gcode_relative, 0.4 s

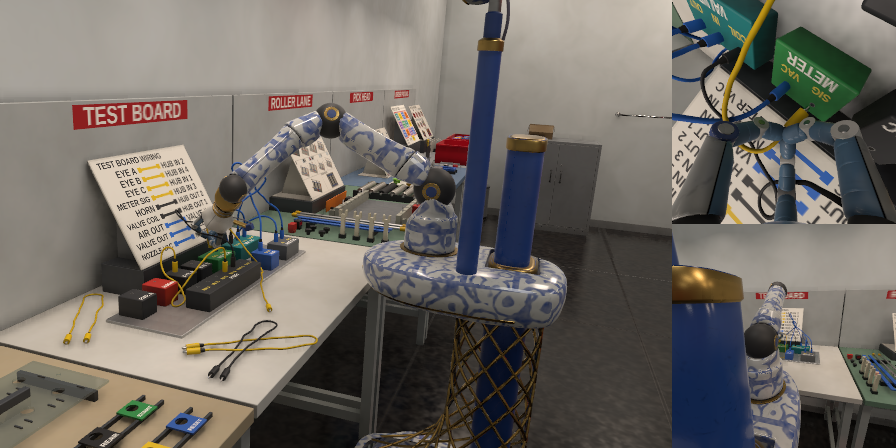R 692 104 113, 56 -44 -70, 26 90 -35, 1, tips 0 -8 133, 7 3 129, -5 8 134. Base. Camera -187 1570 597, 31 -92 -25, -94 -33 5

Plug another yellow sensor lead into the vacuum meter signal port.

G91 G1 X3.9 Y0.9 Z-9.6 A0.0 B0.0 C0.0 S0.0
